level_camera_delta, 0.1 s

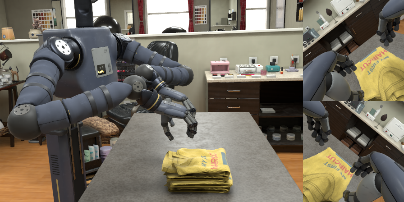R 77 344 990, 18 97 13, 98 -20 9, 43, tips 15 17 124, 21 75 126, 4 76 125, -12 78 121, -28 78 109. L 90 342 1123, 15 97 -17, -94 20 28, 48, tips 15 -16 125, 21 -78 126, 4 -79 125, -12 -78 122, -28 -79 109. Base. Camera 543, -1 23 97, 100 4 0

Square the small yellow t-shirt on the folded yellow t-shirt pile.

R493514501499502493496t500502500i500497500m500499500r500497500l500498500 L493515504500498493499t500501500i500501500m500501500r500504500l500501500 B500500500
